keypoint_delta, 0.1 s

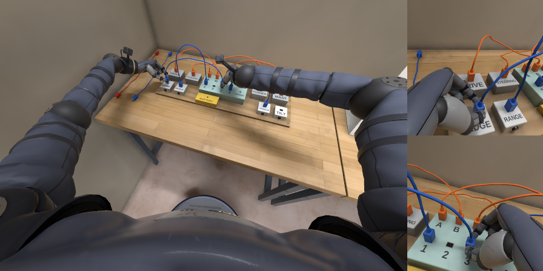R 93 448 562, -38 87 30, 39 -14 91, 3, tips 15 33 124, 17 59 125, 7 45 63, -10 43 56, -22 42 51. L -191 463 614, 71 69 -16, -29 7 -95, 3, tips 16 -34 124, 16 -59 125, 6 -45 63, -10 -43 56, -22 -42 51. Base. Camera 1296, 0 86 51, 100 0 0

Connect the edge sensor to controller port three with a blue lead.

R489498504527511495524513487t501512497i501488496m500500500r500499500l501499500 L500503500501500504498501496t501484494i502515494m500500500r500500500l500500500 B500500500
